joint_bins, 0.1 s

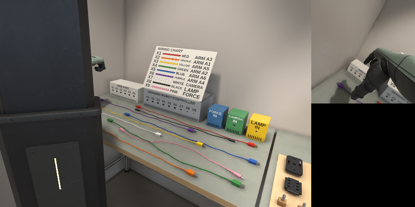R joints 8 -2 135 -24 -73 28, 571 -135 219, 43 -17 -89, 68 -59 44, 72, tips 20 -8 149, 20 114 150, 8 52 89, -14 49 80. Torso joints 702. Base. Camera -678 -115 493, 89 -30 -36, -30 -95 4

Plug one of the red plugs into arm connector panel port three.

143 124 127 143 133 122 129 128 131 128 128 125 128 128 128 128 128 128 128 128 128 128 128
